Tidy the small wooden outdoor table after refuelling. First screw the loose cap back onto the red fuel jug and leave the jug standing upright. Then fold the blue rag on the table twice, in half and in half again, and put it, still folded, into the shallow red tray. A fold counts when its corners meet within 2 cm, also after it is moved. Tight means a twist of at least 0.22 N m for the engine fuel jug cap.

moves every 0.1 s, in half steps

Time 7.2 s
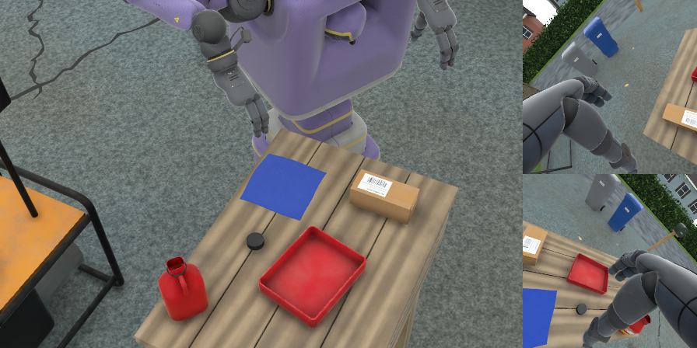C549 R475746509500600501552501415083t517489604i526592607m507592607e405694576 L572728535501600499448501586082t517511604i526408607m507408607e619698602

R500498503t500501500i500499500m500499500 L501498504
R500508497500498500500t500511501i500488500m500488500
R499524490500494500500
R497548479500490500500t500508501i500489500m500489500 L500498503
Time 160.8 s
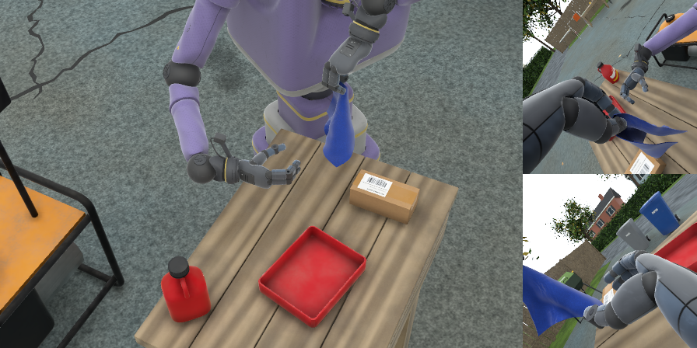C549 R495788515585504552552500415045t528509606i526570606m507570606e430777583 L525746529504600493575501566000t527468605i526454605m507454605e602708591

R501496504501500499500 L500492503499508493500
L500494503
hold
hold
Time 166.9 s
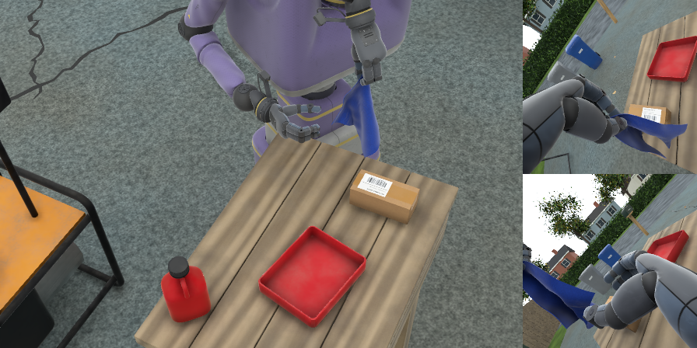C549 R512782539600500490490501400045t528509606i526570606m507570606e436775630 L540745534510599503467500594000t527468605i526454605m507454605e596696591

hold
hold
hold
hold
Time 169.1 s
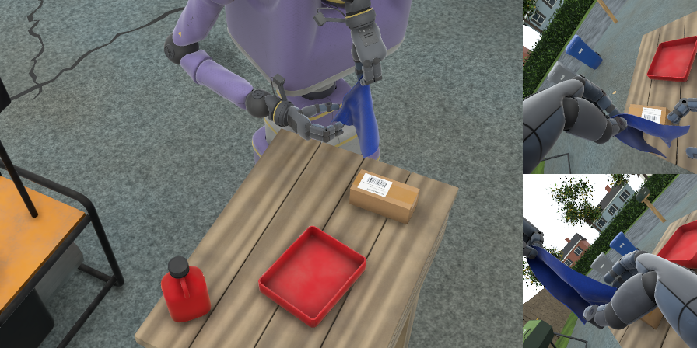C549 R524780537600499506506500400045t528509606i526570606m507570606e427777609 L540745534510599503467500594000t527468605i526454605m507454605e596696591

hold
R503498503
hold
hold
Rt500506500i500493500m500493500
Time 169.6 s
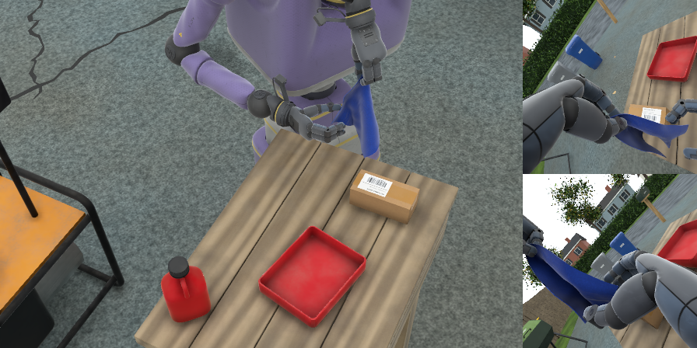C549 R525780537600500506506500400045t528509606i526570606m507570606e428777609 L540745534510599503467500594000t527468605i526454605m507454605e596696591

Rt498515501i500493502m500493502
Rt498517500i500490500m500490500
Rt499517499i500490499m500490499
Rt501518497i500489498m500489498
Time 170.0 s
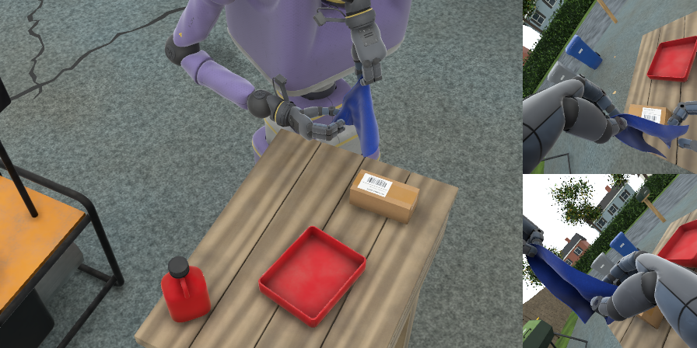C549 R525780537600499506506500400016t526527606i526559606m507559606e428777609 L540745534510599503467500594000t527468605i526454605m507454605e596696591

Rt501513498i500489498m500489498
Ri500490498m500490498
Ri500490498m500490498
Ri500490497m500490497
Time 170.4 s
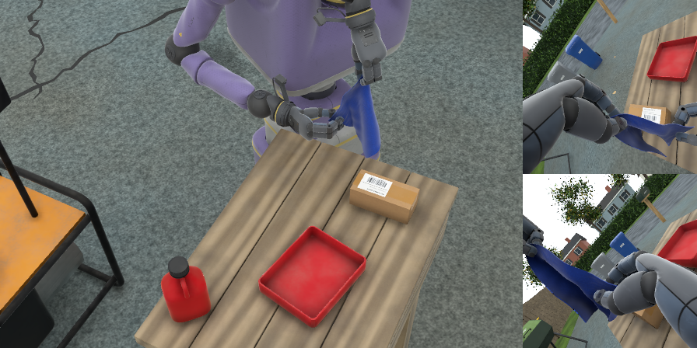C549 R525780537600500506506500400000t527534605i526550606m507550606e428777609 L540745534510599503467500594000t527468605i526454605m507454605e596696591

hold
Ri500493497
hold
hold
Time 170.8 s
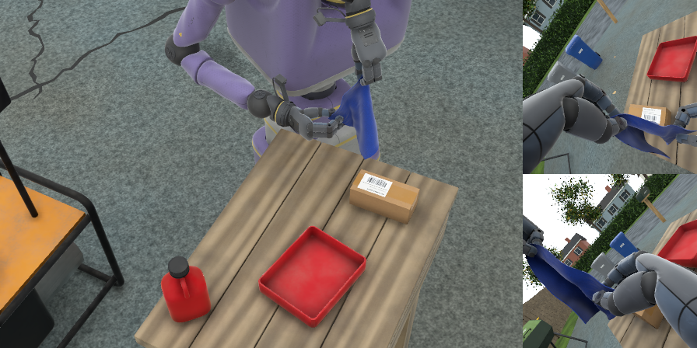C549 R525780537600500506506500400000t527532606i526547605m507547605e428777609 L540745534510599503467500594000t527468605i526454605m507454605e596696591

hold
hold
hold
hold
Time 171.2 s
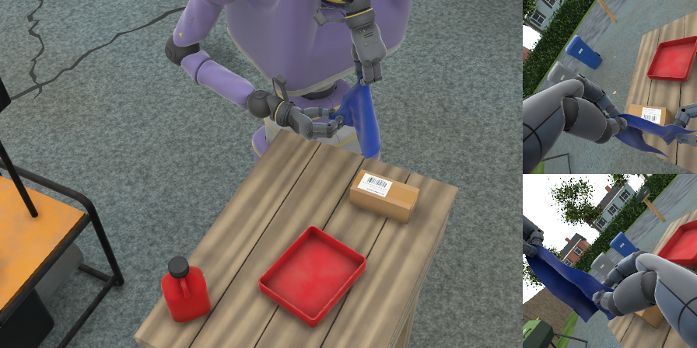C549 R525780537600500506506500400000t527532606i526547605m507547605e428777609 L540745534510599503467500594000t527468605i526454605m507454605e596696591

hold
hold
hold
hold
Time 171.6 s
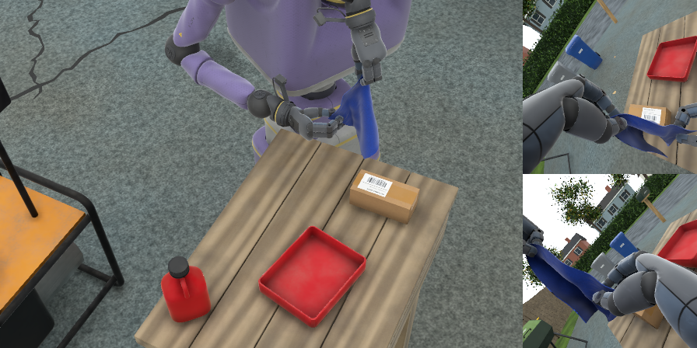C549 R525780537600499506506500400000t527532606i526547605m507547605e428777609 L540745534510599503467500594000t527468605i526454605m507454605e596696591

hold
hold
hold
hold
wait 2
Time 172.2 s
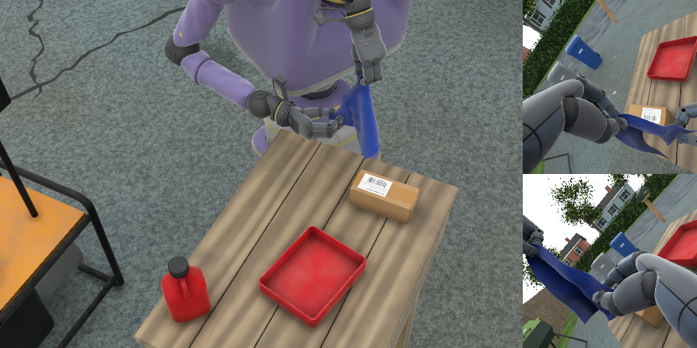C549 R525780537600499506506500400000t527532606i526547605m507547605e428777609 L540745534510599503467500594000t527468605i526454605m507454605e596696591

hold
hold
hold
hold
Re505504503
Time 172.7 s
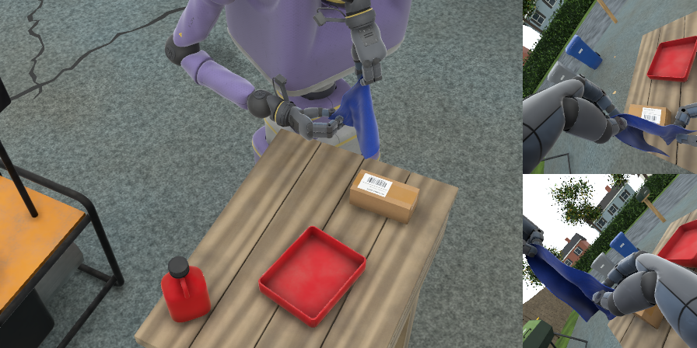C549 R525780537600499506506500400000t527532606i526547605m507547605e428777609 L540745534510599503467500594000t527468605i526454605m507454605e596696591

Re513506512
Re521508521
Re528512526
R500498503e531512526
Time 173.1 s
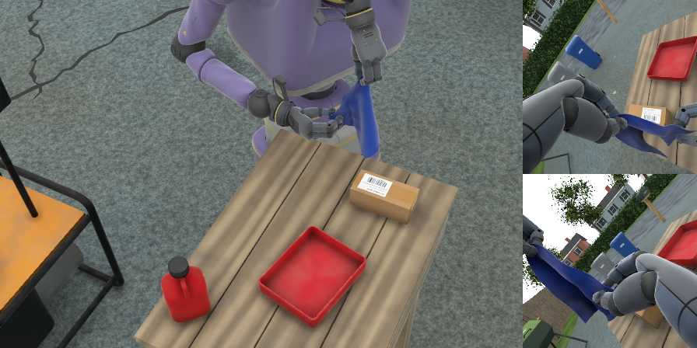C549 R525780537600500506506500400000t527532606i526547605m507547605e432779613 L540745534510599503467500594000t527468605i526454605m507454605e596696591

R493494495498498507500e511504506 L500498500500500506500
R482490486496494514500e482494476 L499500496498500510500
R474490477496492520500e460488455 L499506493498500513500
R472488474497490521500e459484451 L498508491498500515500
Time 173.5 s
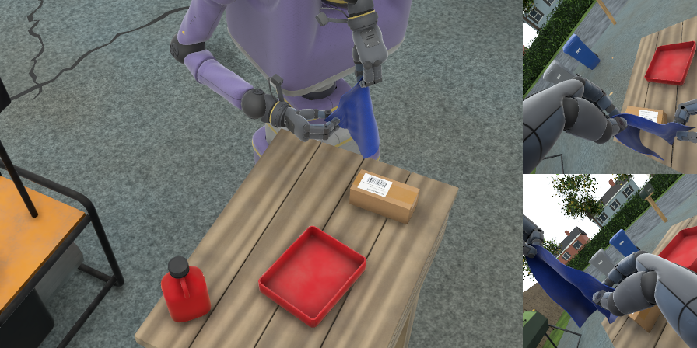C549 R522780534599509510510499400000t527532606i526547605m507547605e430778610 L539746533503600503467499594000t527468605i526454605m507454605e598698591

R470486473496490522500 L496508493498500518500
R472484471494488524500 L496510493496500520500
R471484470494488527500 L496512490496500520500
R468484467493488528500 L495514488496502522500
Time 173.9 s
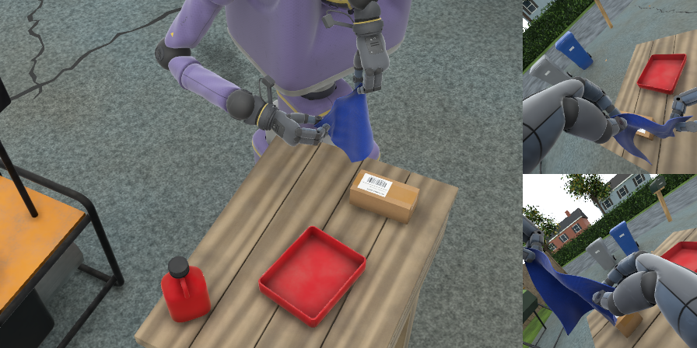C549 R515778528595527518519498402000t527532606i526547605m507547605e422774600 L538749530489599501467496594000t527468605i526454605m507454605e601703591

R468484467494486529500 L492516488496502522500
R468486467494486529500 L492520488496500522500
R468486467494486529500 L492522488496500522500
R469488466494486529500 L492524488497500524500
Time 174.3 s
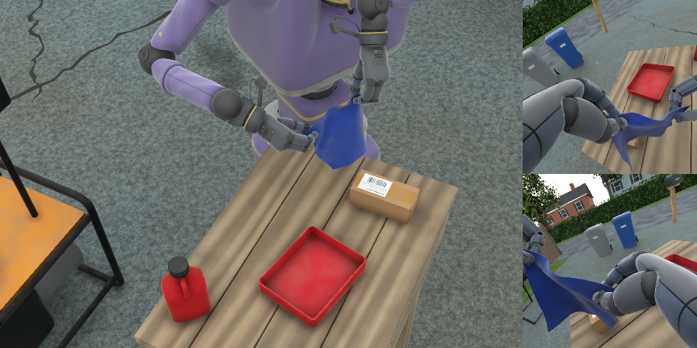C549 R507776520584548526529499404000t527532606i526547605m507547605e414765586 L536753527472596498469493595000t527468605i526454605m507454605e605710592

R472490466493486531500 L491528487496500522500
R474490467493486531500 L488530487496500522500
R475492469494488529500 L488532487496500522500
R478494472496488528500 L487534488497500521500
